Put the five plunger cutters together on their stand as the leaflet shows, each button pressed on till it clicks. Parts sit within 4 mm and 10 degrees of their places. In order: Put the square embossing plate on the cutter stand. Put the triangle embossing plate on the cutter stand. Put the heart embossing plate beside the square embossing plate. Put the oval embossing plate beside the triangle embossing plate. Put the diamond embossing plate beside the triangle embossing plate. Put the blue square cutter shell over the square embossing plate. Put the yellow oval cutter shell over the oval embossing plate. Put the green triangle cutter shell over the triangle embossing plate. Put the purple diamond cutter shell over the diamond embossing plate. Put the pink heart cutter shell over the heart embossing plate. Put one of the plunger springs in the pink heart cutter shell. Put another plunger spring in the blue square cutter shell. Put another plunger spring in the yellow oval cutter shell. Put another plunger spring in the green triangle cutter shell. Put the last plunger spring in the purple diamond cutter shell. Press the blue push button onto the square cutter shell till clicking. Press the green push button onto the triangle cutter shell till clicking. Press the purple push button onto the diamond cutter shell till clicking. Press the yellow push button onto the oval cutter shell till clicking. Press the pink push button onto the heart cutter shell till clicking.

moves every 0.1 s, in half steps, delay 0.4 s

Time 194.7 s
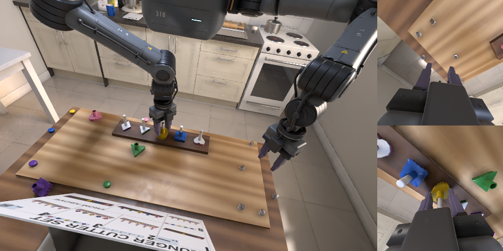C543 R492635385500600500425500434042e430526378 L581611336500600500449500586042e626509384

R500464500
R499452498
R497446497
R486444488
R475450478
R457466463e464464511
R445484450
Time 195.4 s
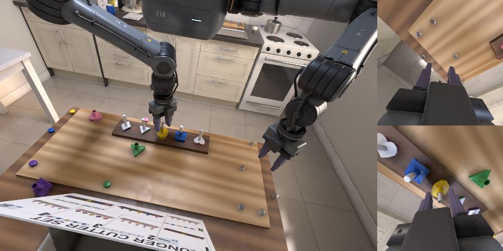C543 R492628385501600500425500434042e428522378 L581611336500600500449500586042e626509384

R436508442
R434528441
R443544450
R455550461
R474542477
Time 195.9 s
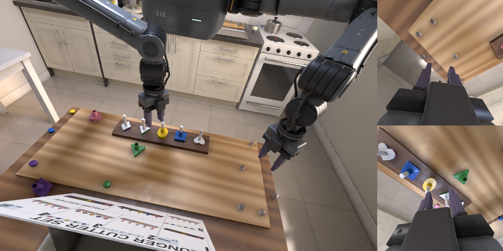C543 R481617375501600500425500434042e415513381 L581611336500600500449500586042e626509384

R489530491e503512497
R499518496
R499510498
hold
hold
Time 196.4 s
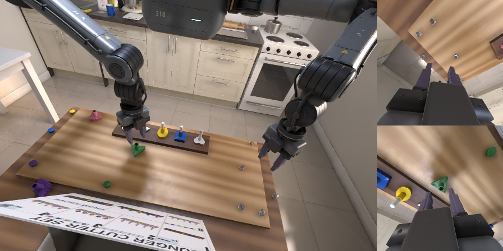C543 R469628364500600500425501434042e410518383 L581611336500600500449500586042e626509384

hold
R500516500
R501534502
R501536504
R500530500501500502466
